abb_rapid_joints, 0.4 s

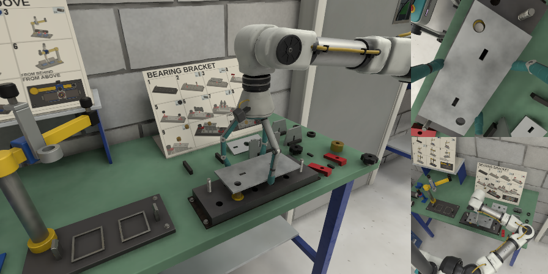R joints 87 36 -79 119 87 -99 83, 527 -76 883, -1 0 -100, 100 -3 -1, 111, tips 0 -67 199, 52 29 199, -51 28 200. Torso joints 280. Base. Camera 142 243 1225, 80 -39 -46, -47 -88 -6
MoveAbsJ [87.3,36.5,-79.3,118.8,87.0,-98.6,83.5], vmax, fine, tool0;
g_MoveTo 110.8;
Set_thumb [0.0,-67.4,199.4];
Set_index [51.8,28.9,199.5];
Set_middle [-51.4,28.4,199.9];
Set_torso [280.5];
Set_base [0.0,0.0,0.0];

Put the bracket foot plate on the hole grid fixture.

MoveAbsJ [87.2,36.2,-79.3,118.0,87.5,-98.9,83.0], vmax, fine, tool0;
g_MoveTo 95.9;
Set_thumb [0.0,-42.6,199.4];
Set_index [41.6,10.5,198.2];
Set_middle [-41.5,10.3,198.7];
Set_base [0.2,0.0,0.0];
